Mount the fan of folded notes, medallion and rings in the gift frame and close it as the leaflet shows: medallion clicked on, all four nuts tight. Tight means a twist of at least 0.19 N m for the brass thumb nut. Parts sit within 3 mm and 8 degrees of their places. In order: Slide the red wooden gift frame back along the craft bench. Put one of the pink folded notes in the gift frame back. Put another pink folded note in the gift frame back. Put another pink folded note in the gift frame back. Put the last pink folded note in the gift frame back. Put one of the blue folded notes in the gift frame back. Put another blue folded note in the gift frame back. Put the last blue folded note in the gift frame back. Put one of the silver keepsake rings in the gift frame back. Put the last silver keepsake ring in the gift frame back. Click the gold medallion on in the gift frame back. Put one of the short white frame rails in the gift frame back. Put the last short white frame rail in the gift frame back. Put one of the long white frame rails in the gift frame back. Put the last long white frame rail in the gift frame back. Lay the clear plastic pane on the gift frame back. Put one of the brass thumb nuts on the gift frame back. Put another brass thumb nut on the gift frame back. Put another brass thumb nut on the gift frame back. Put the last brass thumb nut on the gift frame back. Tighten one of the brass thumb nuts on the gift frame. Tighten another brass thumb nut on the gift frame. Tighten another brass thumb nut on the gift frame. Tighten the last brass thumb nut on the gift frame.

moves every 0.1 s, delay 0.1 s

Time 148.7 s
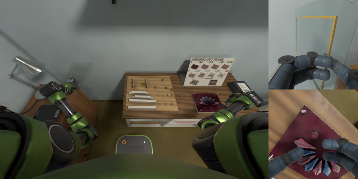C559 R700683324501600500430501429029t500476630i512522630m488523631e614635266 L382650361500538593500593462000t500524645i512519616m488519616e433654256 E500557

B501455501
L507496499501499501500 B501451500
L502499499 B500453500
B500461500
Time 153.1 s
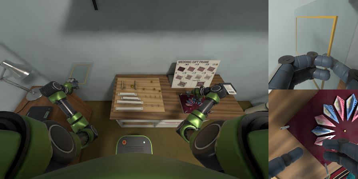C559 R628687342508599515589499455031t500475630i512523631m488524631e581651262 L381649361499538593500593462000t500524645i512519616m488519616e430654257 E500557

R438504512514445479500
R442504511514446476500
R445504511512447473500
R448504510510447472500
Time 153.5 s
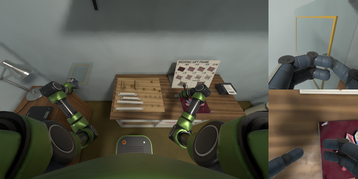C558 R607689348518590539595474517031t500475630i512523631m488524631e569655256 L381649361499538593500593462000t500524645i512519616m488519616e431654257 E500557

R451503510507447471500
R454503509504447470500
R456503510501447470500
R457503510498448470500
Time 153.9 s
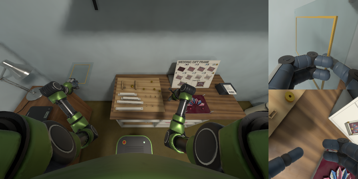C558 R591689352518581557552444564031t500475630i512523631m488524631e562657250 L381649361499538593500593462000t500524645i512519616m488519616e431654257 E500557

R458502510495448471500
R458502510492447471500
R457502510489447472500
R456502511486447473500
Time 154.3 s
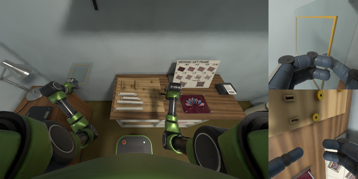C558 R576690356508581559483443581031t500475630i512523631m488524631e559656252 L381649361499538593500593462000t500524645i512519616m488519616e431654257 E500557

R455502512483448474500
R453502513480448476500
R450502514478448479500
R447502514476448481500 L500500498
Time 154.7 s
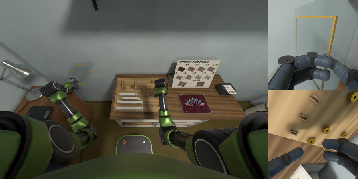C558 R559691360501591542424474559031t500475630i512523631m488524631e555654261 L381649361499538593500593462000t500524645i512519616m488519616e431654257 E500557

R444502515476447484500
R440502516477446486500
R437502517480444489500
R434502517483442492500
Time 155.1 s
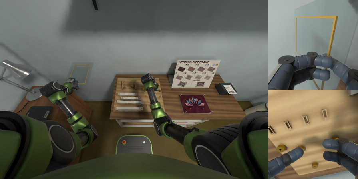C559 R538692366500599515400500502031t500475630i512523631m488524631e547649274 L381649361499538593500593462000t500524645i512519616m488519616e431654256 E500557

R432503517487441495500
R429503517491440497500
R427504518495440499500
R424504519497440500500
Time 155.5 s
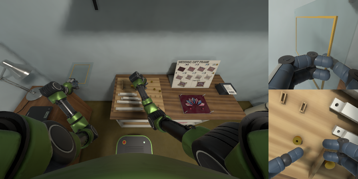C559 R513693372501600501423501436031t500475630i512523631m488524631e537645280 L381649361499538593500593462000t500524645i512519616m488519616e431654256 E500557

R423504519499442501500
R422505519500445502500
R428509517501453502500
R437515515501462503500
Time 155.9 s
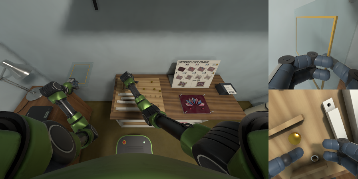C559 R486695379502600499480500402031t500475630i512523631m488524631e528638286 L381649361499538593500593462000t500524645i512519616m488519616e431654256 E500557

R458522509501477502500
R477525504501489502500
R493520500
hold
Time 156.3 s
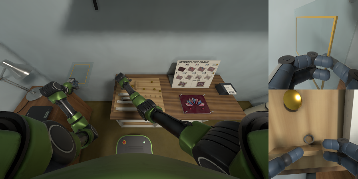C559 R475703382501600500501500400031t500475630i512523631m488524631e523632291 L381649361499538593500593462000t500524645i512519616m488519616e431654256 E500557

hold
R502500497
hold
R502501498
R504510502
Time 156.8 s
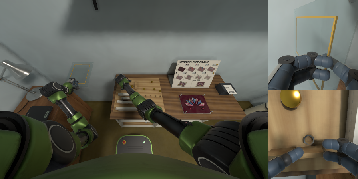C559 R475704382500600500500500400031t500475630i512523631m488524631e523632291 L381649361499538593500593462000t500524645i512519616m488519616e431654256 E500557

R507519505
R507522504
R507522500
R507520497m500501505
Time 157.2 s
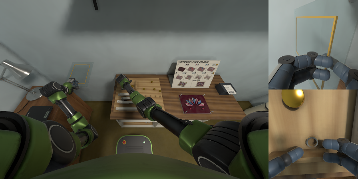C558 R475707385499600500501500400031t500475630i512523631m488524625e521629296 L381649362499537593500593463000t500524645i512519616m488519616e431654257 E500557

R507518496500501499500m500499506
R507517496m500498508
Rm500497509
Rm500496511
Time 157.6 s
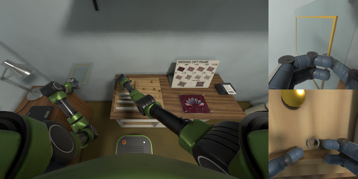C558 R474708386498600499501499400032t500475630i512523631m488525622e521627298 L381649362499537593500593463000t500524645i512519616m488519616e431654259 E500557

Rt500504500i500496500m500501511
Rt500505500i500495500m500500509
Rt500505500i500495500m500500508
Rt500505500i500495500
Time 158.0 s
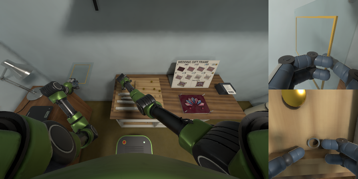C558 R474708387497600498501498400027t500479630i512520631m488526623e521627299 L381649363499537593500593463000t500524645i512519616m488519616e431654259 E500557

Rt500505500i500495500m500500508
Rt500505500i500495500m500500508
Rt500505500i500495500m500505508
Rt500505500i500495500
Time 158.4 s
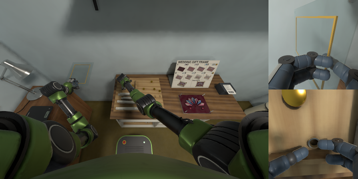C558 R474708387497600498501498400018t500485630i512514631m488526622e521627298 L381649362499537593500593463000t500524645i512519616m488519616e431654258 E500557

Rt500505500i500495500m500505509
Rt500505500i500495500
Rt500505500i500495500
Rt500505500i500495500
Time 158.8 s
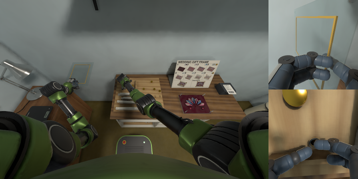C558 R474708387497600498501498400011t500490630i512509631m488528621e521627298 L381649362499537593500593463000t500524645i512519616m488519616e431654258 E500557

Rt500502499i500499499m500502509
Rt500503498i500498499m500500509
Ri500498499m500499509
Ri500498499
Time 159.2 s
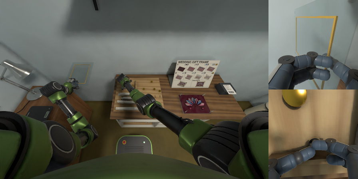C558 R474708386498600498501498400004t500495628i512505630m488527621e521627298 L381649362499537593500593463000t500524645i512519616m488519616e431654258 E500557

hold
hold
hold
hold
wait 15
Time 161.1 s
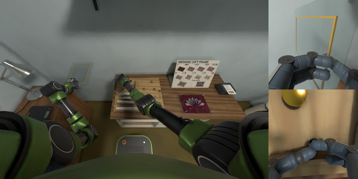C558 R474708386498600498501498400003t500495628i512505630m488526621e521627298 L381649362499537593500593463000t500524645i512519616m488519616e431654258 E500557

hold
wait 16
R506507495
R506499495t500498500i500502500m500500509
R506492495t500490501i500510501m500498508
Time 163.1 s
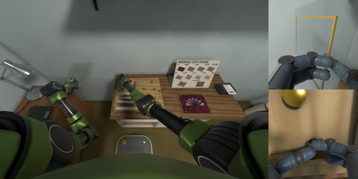C558 R475707386498600498501498400003t500495628i512505630m488526624e521628297 L381649362499538593500593462000t500524645i512519616m488519616e431654258 E500557

R506488495t500485501i500515501m500498507
R505489496t500483501i500516501
hold
R502496496501500500500m500499500
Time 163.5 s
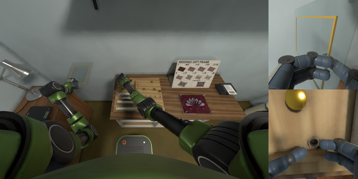C559 R476704384500600500500500400028t500477629i512521631m488524631e523631293 L381649361499538593500593462000t500524645i512519616m488519616e431654256 E500557

hold
hold
R502490498
R502483498
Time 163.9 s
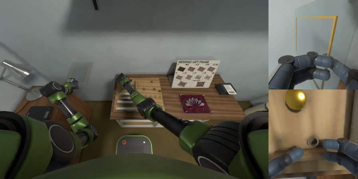C559 R476703384500600500500500400031t500475629i512523631m488524631e523631292 L381649361499538593500593462000t500524645i512519616m488519616e431654256 E500557

R502492498
R502507497
R502513497
hold
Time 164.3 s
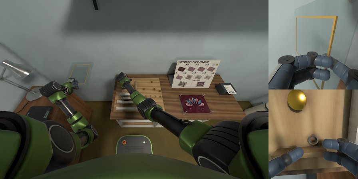C559 R476703384500600500500500400031t500475629i512524631m488524631e523631293 L381649361499538593500593462000t500524645i512519616m488519616e431654256 E500557

hold
hold
hold
R503510497
R503519497
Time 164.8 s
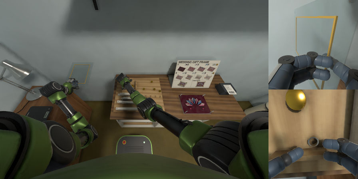C559 R476705384500600500500500400031t500475629i512524631m488524631e523631293 L381649361499538593500593462000t500524645i512519616m488519616e431654256 E500557

R503522497
R502518497
R503511496
hold
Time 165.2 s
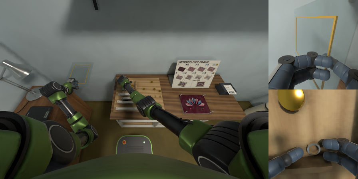C559 R476712384500600500500500400031t500476629i512524631m488524631e521628295 L381649361499538593500593462000t500524645i512519616m488519616e431654256 E500557

hold
hold
R503499496500500499500
hold
hold
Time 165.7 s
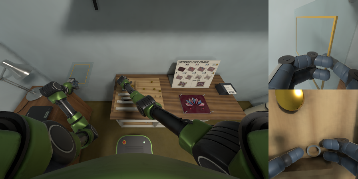C559 R476712385500600500500500400031t500476629i512524631m488524631e521628295 L381649361499538593500593462000t500524645i512519616m488519616e431654256 E500557

hold
Rt500503501i500495500m500496500
Rt500504501m500495500
Rt500505500i500494499m500495500
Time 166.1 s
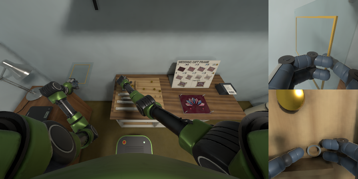C559 R476712385500600500500500400026t500477630i512520631m488521631e521628295 L381649361499538593500593462000t500524645i512519616m488519616e431654256 E500557

Rt500505500i500494500m500495500
Rt500505500i500495500m500495500
Rt500505500i500495500m500495500
Rt500505500i500495500m500495500
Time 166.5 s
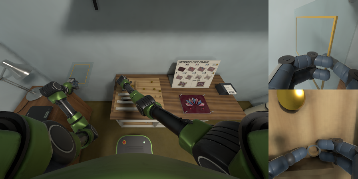C559 R476712385500600500500500400016t500482630i512515631m488516631e521628295 L381649361499538593500593462000t500524645i512519616m488519616e431654256 E500557

Rt500501500i500499500m500499500
Rt500502498i500498498m500498498
Rt500504497i500497498
R503498495i500498498
R503491496i500497499m500498499
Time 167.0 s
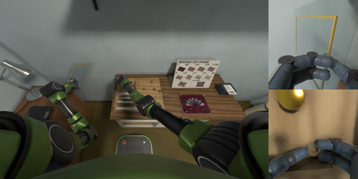C559 R476712385501600500500500400015t500482629i512514631m488515630e521628295 L381649361499538593500593462000t500524645i512519616m488519616e431654256 E500557

R503482496t500504499m500497499
R505470497501501501500
R509463495500502501500
R524466490500504500500
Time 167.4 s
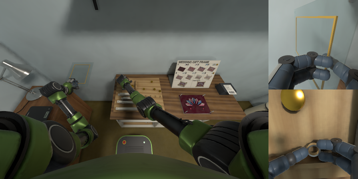C559 R477706384500600500500500400014t500483629i512514631m488515631e524632291 L381649361499538593500593462000t500524645i512519616m488519616e431654256 E500557

R540474484500506500500
R553486478500507500500
R560493476500509500500
R562498474499510500500
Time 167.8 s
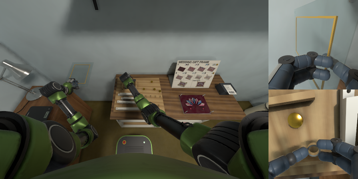C559 R487697380500600501494501400014t500483629i512514631m488515631e531640285 L381649361499538593500593462000t500524645i512519616m488519616e431654256 E500557

R563500475499511499500
R562501475499511499500
R562501475500511499500
R562501474500512500500
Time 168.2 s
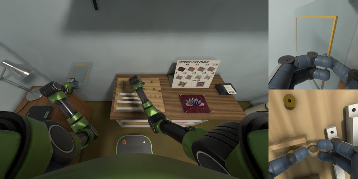C559 R511697371500600500480500402014t500483629i512514631m488515631e544650271 L381649361499538593500593462000t500524645i512519616m488519616e431654256 E500557

R562501474500513500500
R562501475500513500500
R562501475499513499500
R562501475499513499500
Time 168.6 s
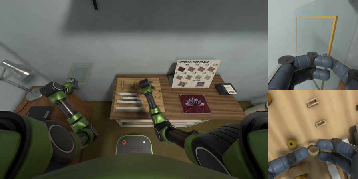C558 R533697363499600501465500406014t500483629i512514631m488515631e552655260 L381649361499538593500593462000t500524645i512519616m488519616e431654257 E500557

R561501475500514499500
R561501475500514499500
R561501475500514500500
R562500475500514500500
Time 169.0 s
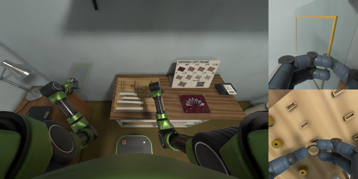C558 R554697355500600501450500413014t500483629i512514631m488515631e557656251 L381649361499538593500593462000t500524645i512519616m488519616e431654257 E500557

R562500475500514500500
R561501475500514499500
R561501475500513499500
R561501475500513499500
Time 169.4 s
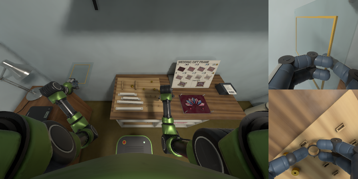C558 R576697346499600501436500423014t500483629i512514631m488515631e559657245 L381649361499538593500593462000t500524645i512519616m488519616e431654257 E500557

R562501475499512499500
R562501475499512499500t500502499i500496497
R561500475500512499500
R561500475500511499500
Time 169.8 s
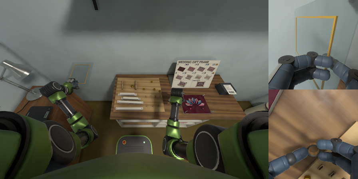C558 R597697338500600500425500434014t500483629i512514631m488515631e560657243 L381649361499538593500593462000t500524645i512519616m488519616e431654257 E500557

R561500475500510499500
R562500475500510499500
R561501475500509499500
R560503476500508499500
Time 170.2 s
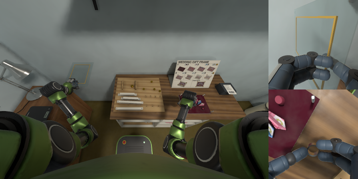C558 R619697330500600500417500444014t500483629i512513630m488515631e562657244 L381649361499538593500593462000t500524645i512519616m488519616e431654257 E500557

R556507477500506499500
R542513483
R526519488
R512516494500501500500
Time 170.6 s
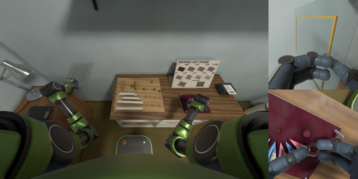C558 R636700323500600500414500449014t500483629i512513630m488515631e565657247 L381649361499538593500593462000t500524645i512519616m488519616e430654257 E500557

hold
hold
R500501498500500499500
hold
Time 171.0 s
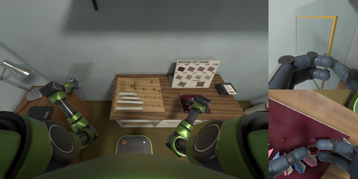C558 R638703323500600500414500450014t500483629i512513630m488515631e566657247 L381649361499538593500593462000t500524645i512519616m488519616e431654257 E500557

hold
hold
hold
R500501499t500503499i500497499
R501501499
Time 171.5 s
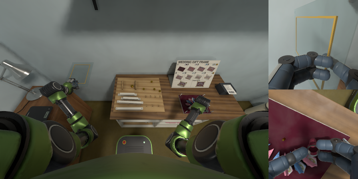C558 R638703322501600500414501450014t500483629i512513630m488515631e566657247 L381649361499538593500593462000t500524645i512519616m488519616e431654257 E500557

hold
hold
hold
R500506500
R499512500500500501500
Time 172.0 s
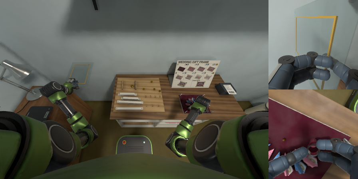C558 R638703323501600500414501450014t500483629i512513631m488515631e566657247 L381649361499538593500593462000t500524645i512519616m488519616e431654257 E500557

R499516500
R500516500
R500514499
R500512499
